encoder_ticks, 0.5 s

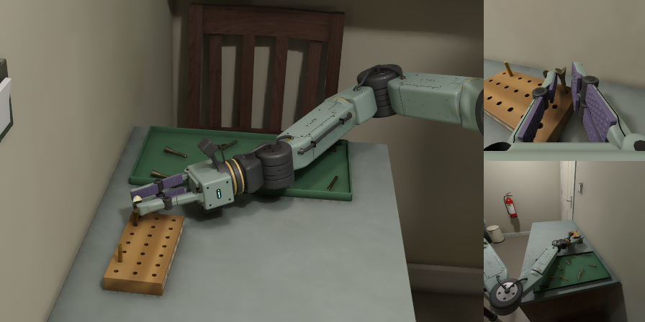R joints 61 75 -102 118 -11 -32 -90, 852 114 52, 88 45 -12, 45 -89 -9, 20. Torso joints 598. Base. Camera 635 1270 790, 4 -87 -49, -100 -7 4
2748,2896,885,3391,1919,1689,1023,20,598,0,0,2048

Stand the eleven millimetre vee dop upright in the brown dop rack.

2764,2898,879,3410,1918,1686,1023,20,598,0,0,2048
